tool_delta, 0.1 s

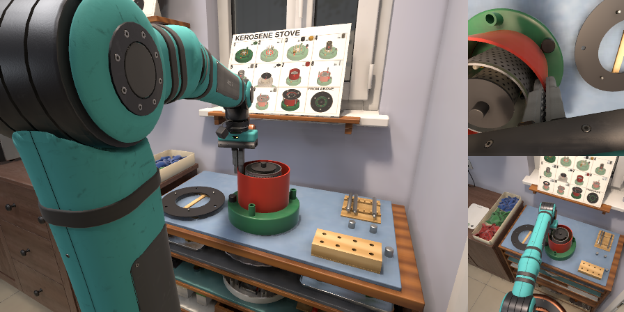R 7 286 757, 1 100 0, -96 1 29, 3. Camera 449, -1 31 95, 100 3 0

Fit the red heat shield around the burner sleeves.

R500500501500500500515
